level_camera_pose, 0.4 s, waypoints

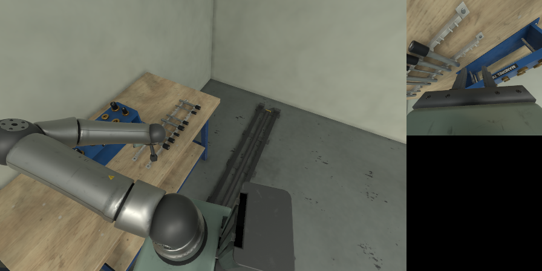R -293 705 491, -53 76 37, -80 -29 -53, 35. Base. Camera 826, 0 80 60, 100 0 0
R427676373447576537420471447035 B500500500

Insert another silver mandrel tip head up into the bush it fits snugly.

R445684378430556543441488420035
